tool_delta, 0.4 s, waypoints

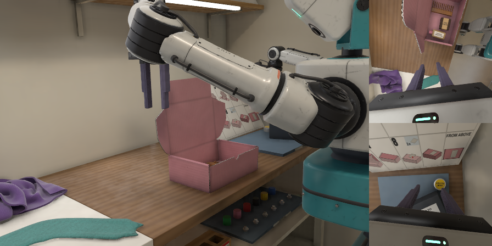R 362 263 1502, -12 98 17, 83 1 56, 70. L -80 125 888, -1 100 0, 91 1 -41, 39. Base. Camera 380, -1 20 98, 100 4 0

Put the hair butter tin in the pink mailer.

R507540537499500500500 L500500500 B500500500
